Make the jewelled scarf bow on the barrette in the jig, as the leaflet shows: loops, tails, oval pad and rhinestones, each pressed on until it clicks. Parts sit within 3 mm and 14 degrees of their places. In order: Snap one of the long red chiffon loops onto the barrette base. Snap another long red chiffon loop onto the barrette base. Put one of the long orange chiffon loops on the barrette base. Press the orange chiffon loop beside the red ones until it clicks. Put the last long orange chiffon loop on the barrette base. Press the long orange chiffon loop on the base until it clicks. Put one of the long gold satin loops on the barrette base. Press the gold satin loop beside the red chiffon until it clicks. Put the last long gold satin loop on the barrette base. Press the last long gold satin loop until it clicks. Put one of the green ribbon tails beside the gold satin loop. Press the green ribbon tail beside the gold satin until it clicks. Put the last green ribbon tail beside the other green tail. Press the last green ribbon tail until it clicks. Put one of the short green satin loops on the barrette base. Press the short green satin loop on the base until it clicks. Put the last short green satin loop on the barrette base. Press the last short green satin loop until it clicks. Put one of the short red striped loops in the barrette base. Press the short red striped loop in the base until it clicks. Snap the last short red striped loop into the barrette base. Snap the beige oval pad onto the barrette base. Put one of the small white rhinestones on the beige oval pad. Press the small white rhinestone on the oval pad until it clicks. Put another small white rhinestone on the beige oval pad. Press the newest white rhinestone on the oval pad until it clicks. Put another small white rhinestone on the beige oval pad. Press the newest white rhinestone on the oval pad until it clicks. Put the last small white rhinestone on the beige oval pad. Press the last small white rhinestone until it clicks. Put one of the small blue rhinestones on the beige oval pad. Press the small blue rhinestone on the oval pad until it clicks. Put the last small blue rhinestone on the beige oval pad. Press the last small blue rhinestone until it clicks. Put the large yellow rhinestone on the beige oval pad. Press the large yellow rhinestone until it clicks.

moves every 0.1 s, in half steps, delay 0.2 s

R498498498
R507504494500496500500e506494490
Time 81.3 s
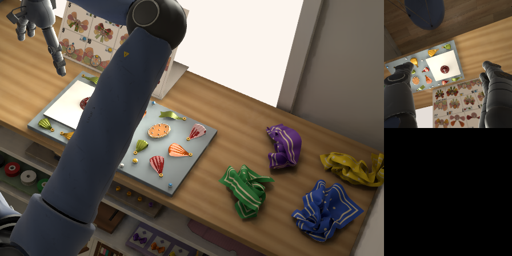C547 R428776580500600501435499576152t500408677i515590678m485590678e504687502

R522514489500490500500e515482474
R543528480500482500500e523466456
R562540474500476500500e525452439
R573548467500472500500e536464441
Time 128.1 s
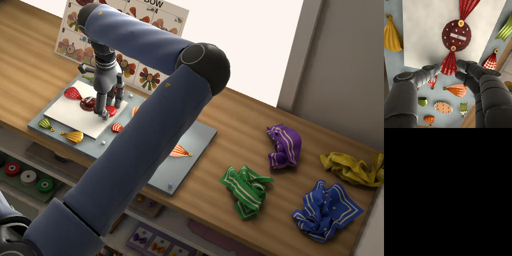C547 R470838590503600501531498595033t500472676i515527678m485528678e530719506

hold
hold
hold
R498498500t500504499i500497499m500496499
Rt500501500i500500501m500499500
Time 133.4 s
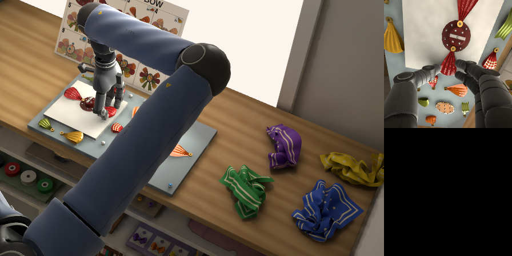C547 R470837590503600501533498594032t500472676i515525678m485528678e530719506

R498494498e494492501
R498494498
R498494498
R498494500i500493498m500490497
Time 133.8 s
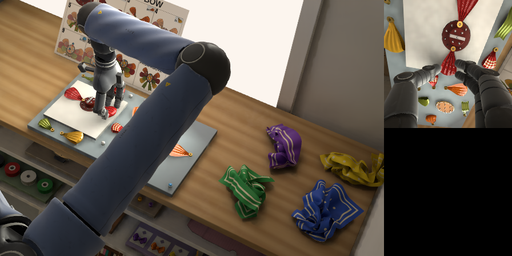C547 R470837590503600501533498594030t500473676i515523678m485528679e529717506

Rt500504499i500498499m500493498
R498500500t500505499i500496499
Rt500506499i500495499
Rt500507498m500495499
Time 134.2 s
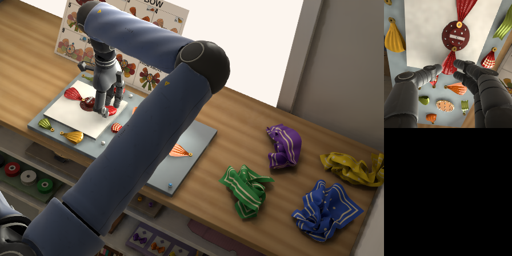C547 R470836590503600501533498594025t500475676i515521677m485524677e529717506

Rt500508498i500494498m500494499
hold
R498500498500500498500i500493498m500493499
R498498498499498496500
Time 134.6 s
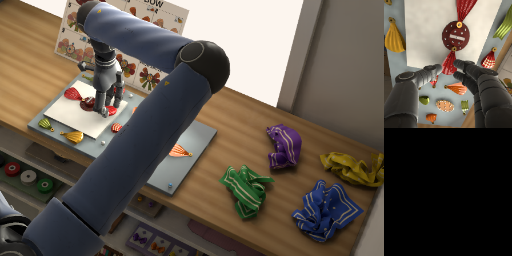C547 R470836590503600501533498594024t500476676i515521678m485524678e529717506

R498496498501498494500
R496494499502500491500
R493488497504500489500t500508497i500491497m500492497
R493486497505498487500
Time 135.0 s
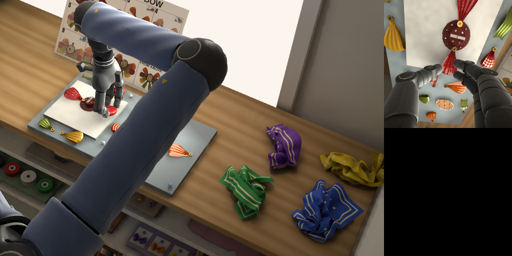C547 R470835590508600501532496595024t500476676i515521678m485524678e527715507

R493486497505498485500
R495492497503498487500e465476510
R496498499502498491500e467474507
R496502499501500496500e474480504
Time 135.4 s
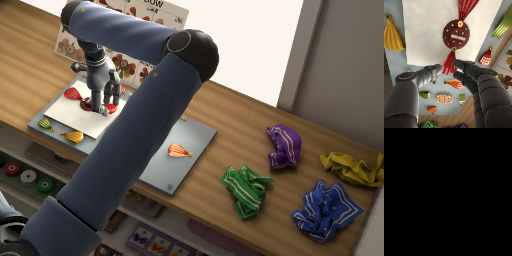C547 R470833589517598505530490595024t500476676i515521678m485524678e520710508

R498504498500500498500e482486502
R498504498
hold
hold
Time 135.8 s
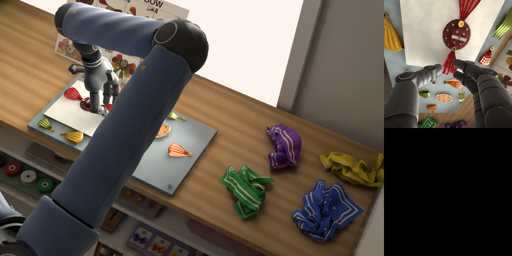C547 R469834589519598505530490595024t500476676i515521678m485524678e516706508

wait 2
R498498500500504500500
R496498501500508500500
R496500499
R498500498
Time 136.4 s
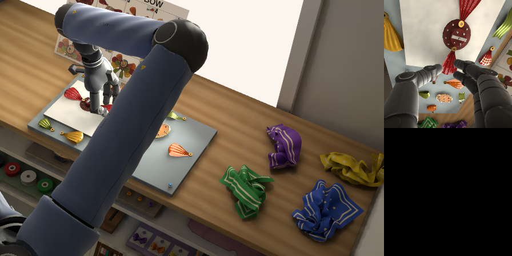C547 R469834589519598504532490594024t500476676i515521678m485524678e516707509

R500502498
hold
R498502498
R498504500
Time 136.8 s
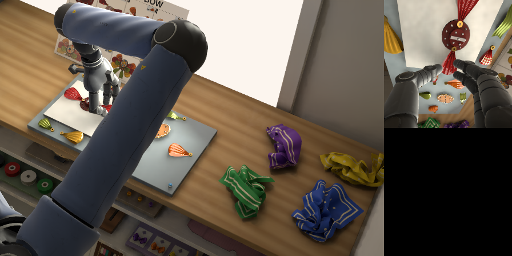C547 R469835589519598504533490594024t500476676i515521678m485524678e516707509

R498504500
R498504500
hold
R498502500
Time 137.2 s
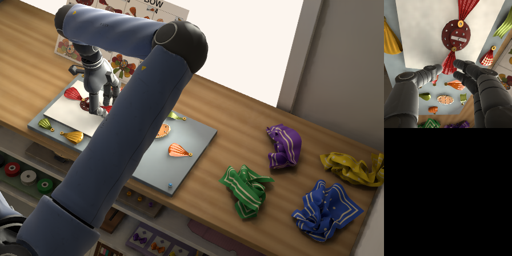C547 R469836590519598504533489594024t500476676i515521678m485524678e516708509

R498502500
R500504500
hold
hold
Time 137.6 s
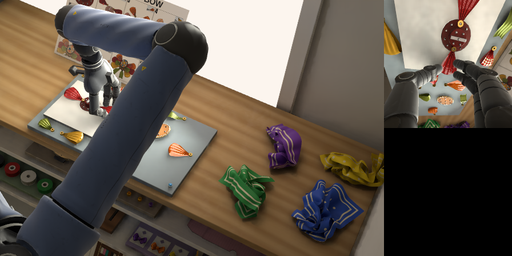C547 R469836590519598504533489594024t500476676i515521677m485523678e516708510

hold
R498504498502500500500
R497504497504500499500
R497504497506500499500
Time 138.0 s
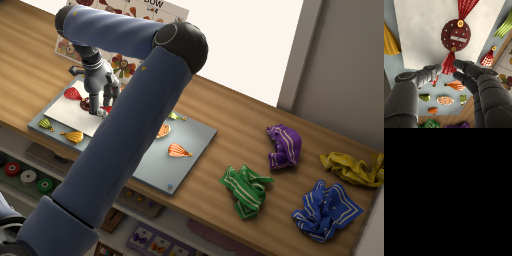C547 R469837590519598505533489594024t500475676i515520677m485523678e517708509

R497506497506500499500
R497506497506500499500
R497506497506500499500
Re502500500
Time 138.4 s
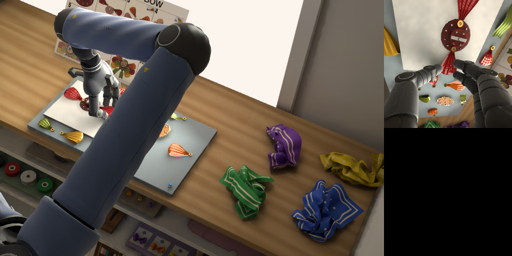C547 R469837589520597510533484593024t500475676i515520677m485523678e518708508

hold
hold
hold
hold
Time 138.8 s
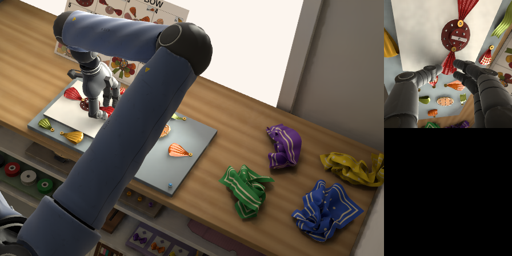C547 R469837589521597512533482593024t500476675i515521677m485523678e519707508

R500502498
R500500498
R498496500
R498494500
